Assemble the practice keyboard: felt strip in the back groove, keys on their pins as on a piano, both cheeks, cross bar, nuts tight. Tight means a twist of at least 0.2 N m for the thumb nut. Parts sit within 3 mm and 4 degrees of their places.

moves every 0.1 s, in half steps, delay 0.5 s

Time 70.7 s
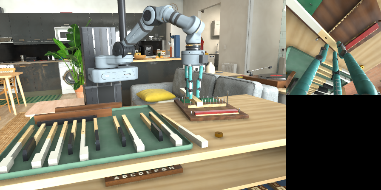C512 R555549485499600499600501505034e516457524

R501506501
hold
hold
R500500500
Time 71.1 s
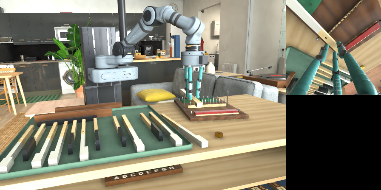C512 R555550484499600499600501505034e516457524

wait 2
R500502500499500501500
R500502500497500500500
R500504503496500499500
R497504503494500500500
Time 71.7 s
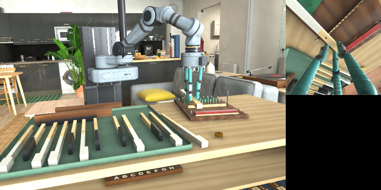C512 R555551485499600500600501505034e516457524

R499506501
R500506500497500500500
R501506499
R500504500
R500502500
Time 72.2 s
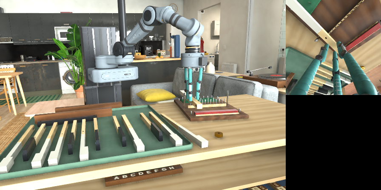C512 R555552485500600497600501506034e516456525

R500504500
R500504500
R500504500
hold
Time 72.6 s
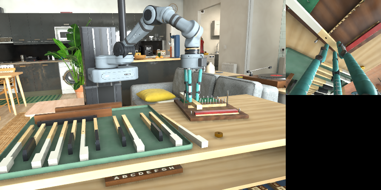C512 R555553485499600496600501506034e516456526

hold
hold
hold
hold
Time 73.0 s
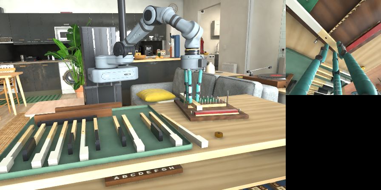C512 R555554485499600496600501506034e516456526

R500502500
hold
R500504500
R500504500503500500500
R500504500
R500504497503500500500
R500504500503500500500
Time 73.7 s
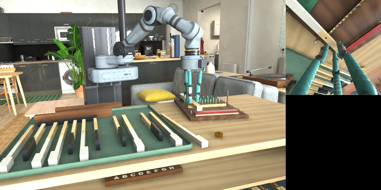C512 R555555485499600496600501506034e516457526

R500502500503500500500
R499502499
R499504499503500500500
hold
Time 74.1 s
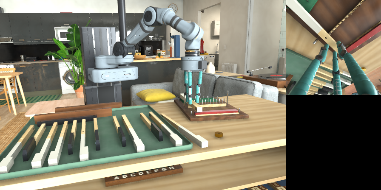C512 R555555485499600497600501506034e517458525

R500502500
R500502500
hold
hold
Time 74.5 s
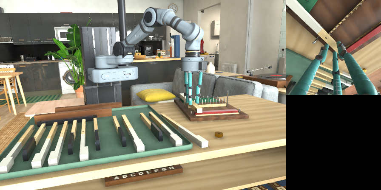C512 R555556485499600499600501506034e517459523

hold
R500500500500500500514
R500500500500500500511
hold
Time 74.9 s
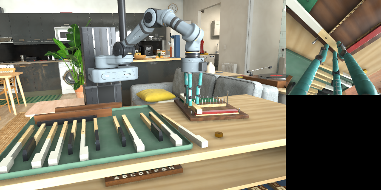C512 R555557485499600499600501506034e517460523

hold
hold
hold
R500494503
R500490503
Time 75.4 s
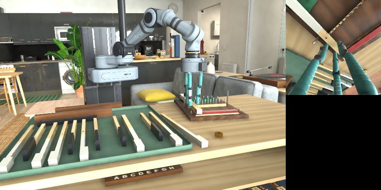C512 R555557485499600499600501506045e517460523

R499484501
R499482499500502500500
R490480493500512500500
R481480488500522500500
R474482484500530500500
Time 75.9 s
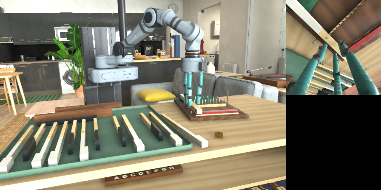C512 R555556485499600499600501506045e516459523

R471486481501534499500e486492498
R470484480501534499500
R470482483500534500500
R464486480500534500500
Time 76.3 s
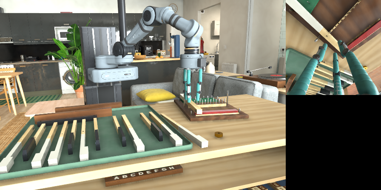C512 R553551484499600499600501497045e514456524

R460492476500536500500
R460498476500534500500
R461500477500534500500
R461498477500534503500
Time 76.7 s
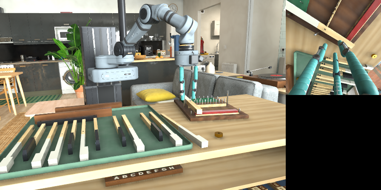C512 R546548480500600500596500472045e511454523

R461498477500534503500
R464500480500532500500
R470498483500528500500
R477498490500520500500
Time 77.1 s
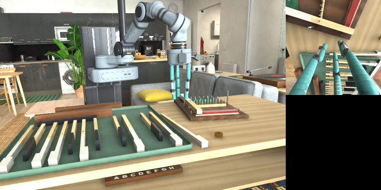C512 R538547475501600500587499450045e507453521

R486500492500512500500
R493500496500506500500
hold
hold
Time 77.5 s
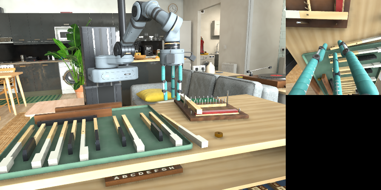C512 R530547471500600500571500430045e502452519

hold
R486500495500508500486
R467500488500518500500
R450502483500528500500
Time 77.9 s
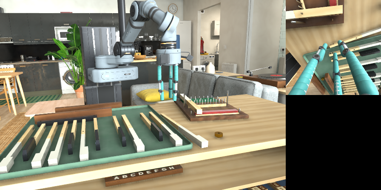C512 R527546469500600500565500424045e500452518

R441504481500534500500
R438504478500536500500
R437502477500534500500
R434502477499534501500
R433502478500536503500
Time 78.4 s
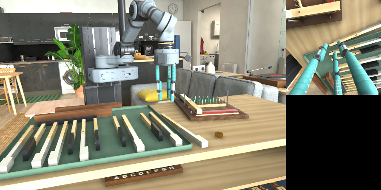C512 R522546468500600500558500418035e497451517

R436504478501536501500
R437506477500536500500
R437506477500536500500
R438502478500534500500
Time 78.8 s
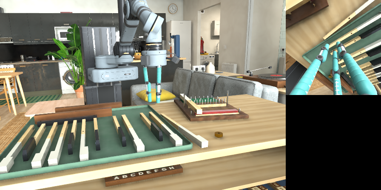C512 R508547463500600500534500406031e489450514

R438502475500536500500
R440504474500536500500
R438504473499536501500
R437504474499534501500
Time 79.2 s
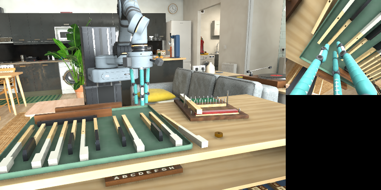C512 R494548459500600500507500400031e482450511

R436504478500536500500
R434502480500536500500
R436502478500536500500
R438504478500534500500
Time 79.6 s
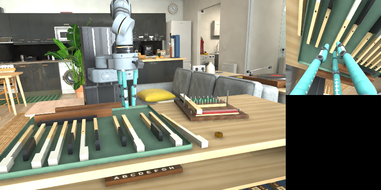C512 R480549453500600500479500402031e474452507

R437504477499534501500
R437504477499536501500
R438504478500536500500
R437504477500536500500
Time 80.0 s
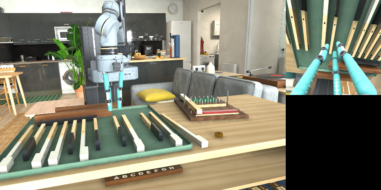C512 R466549449500600500454500411031e466454503

R431508471500536500500
R425512466500534500500
R424512465500534500500
R421508465499534501500
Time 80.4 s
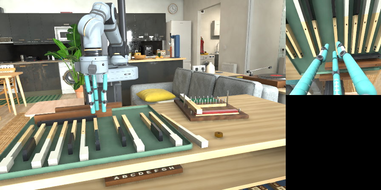C512 R452550444500600500431500427031e457457499

R421508465499534501500
R427510464497532500500
R445514471499524499500
R468516481499514499500
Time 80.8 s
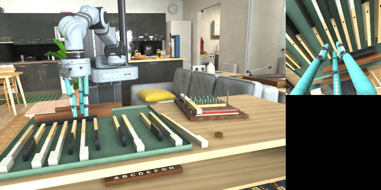C512 R437552438500600501414501448031e446464492

R487514491
R498510496
R501504499499500501500
hold
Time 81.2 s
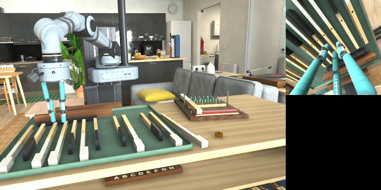C512 R420554431500600501404500471031e434473486

R500500500
hold
hold
R500504500
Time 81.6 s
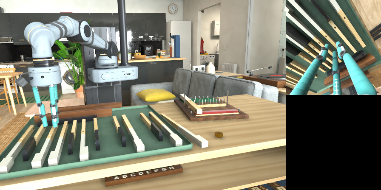C512 R417557429500600500403500475031e432475485

R501510499
R500516497
R500518497
R500516500
R501514501
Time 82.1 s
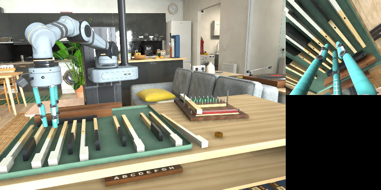C512 R417557429500600500403500475031e433475485

R500510500
R499508499
hold
hold
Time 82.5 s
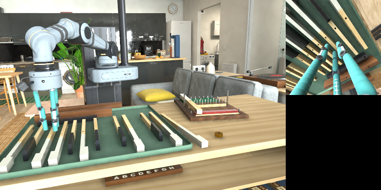C512 R417560428500600500403500475031e433477485

hold
R499502501
hold
R500502500
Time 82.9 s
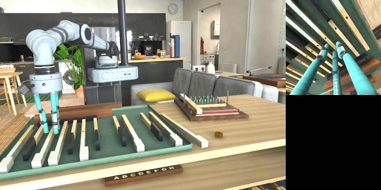C512 R417563429500600500403500475031e433478484

hold
hold
hold
R500500500500500500482
hold
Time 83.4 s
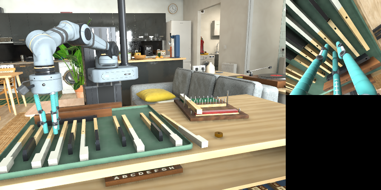C512 R417563429500600500403500475031e433478485

hold
hold
hold
hold
hold
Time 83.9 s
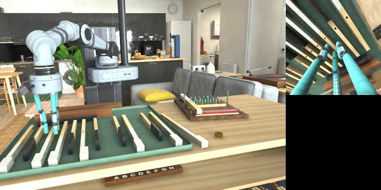C512 R417563429500600500403500475024e433478484

R500500500500500500490
hold
hold
hold
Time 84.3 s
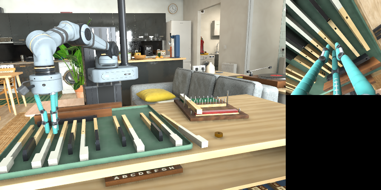C512 R417563429500600500403500475020e433478484

hold
R497490500
R497478500
R497464500
R504458504500498500500
R529466516500486500500
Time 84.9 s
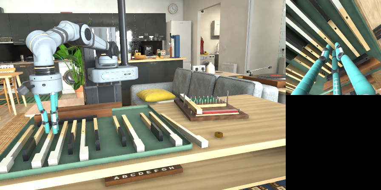C512 R417563429500600500403500475020e433478484

R555478529501472501500
R568480536501464501500
R568482539501462501500
R568484539501464501500
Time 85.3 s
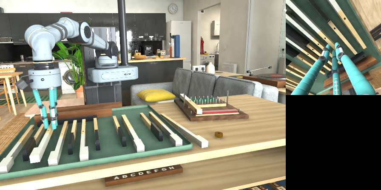C512 R417556429500600500403500475020e433474485

R571486538501464499500
R573486536501462499500
R573484536501462501500
R569486534501462501500e551478531
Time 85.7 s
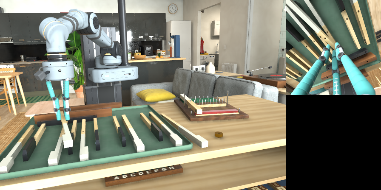C512 R431552436499600500413499451020e444464492

R566488532501462499500
R563492526501462499500
R560496520501462501500
R563496520503462500500
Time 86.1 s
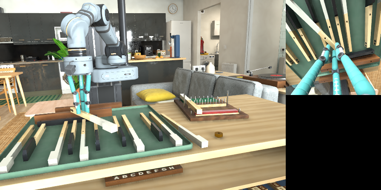C512 R446549443499600499430499429020e455456499

R566494523501462499500
R565494525499462499500
R565494525500462500500
R563494523501464499500
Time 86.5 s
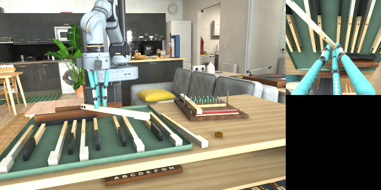C512 R459547448499600500451499413020e462453503

R562496522501464499500
R562494522500462500500
R563490523500462500500
R563490523500462500500
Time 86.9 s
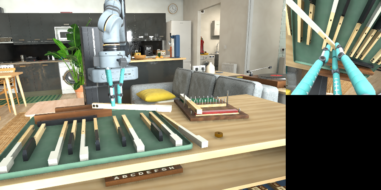C512 R473546453499600499478499402020e471450508

R562492525501462499500
R562494527501462499500
R566494529499462499500
R566492526499464499500
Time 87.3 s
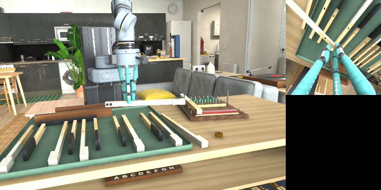C512 R489544459499600500510500401020e480447512

R565492525500462500500
R560494523501462499500
R560494526501462499500
R563494529500464500500
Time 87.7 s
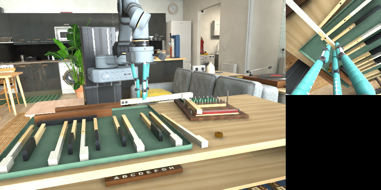C512 R501543463500600500535500406020e485446515

R566496529500464500500
R563496526500462500500
R559494525501462499500
R559494525500462497500
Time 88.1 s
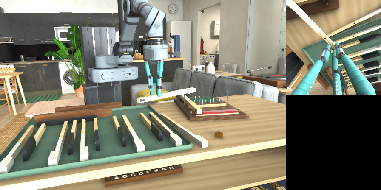C512 R515541469500600500561500421020e492446519

R559496525500462497500
R559498525500462500500
R555500524500462500500
R553500519500462500500
